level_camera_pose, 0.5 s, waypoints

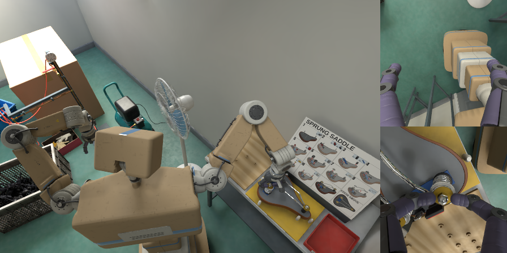R 322 1082 484, 0 100 0, -100 0 -10, 19, tips 0 -19 130, 0 17 130. L -519 939 643, 0 100 0, 99 0 13, 126, tips 0 75 146, 0 -74 147. Base. Camera 1203, -5 77 63, 100 7 0
R580771371500600500400500490019t500500500i500500500 L370735411500600500599500513126t500500500i500500500 B500500500

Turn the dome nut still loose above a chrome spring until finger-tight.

R584762374500600500403500477020i500501500
